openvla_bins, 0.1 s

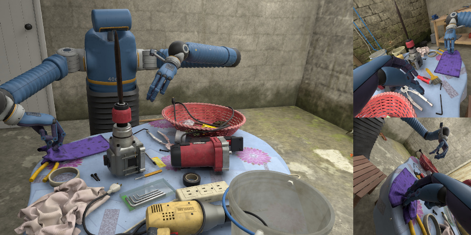R -418 99 861, 12 86 49, 80 -38 47, 0, tips 15 34 144, 23 49 142, 7 49 142, -9 36 58. L -99 -81 1013, -46 88 14, -3 -18 98, 34, tips 15 -16 145, 24 -66 142, 6 -66 142, -9 -31 71. Camera 1203, 4 -93 -38

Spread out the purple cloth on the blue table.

128 128 128 128 128 128 31 127 116 129 128 137 130 129 136 130 128 129 131 128 128 128 128 128 128 76 128 128 128 128 128 128 128 128 128 128 128 128
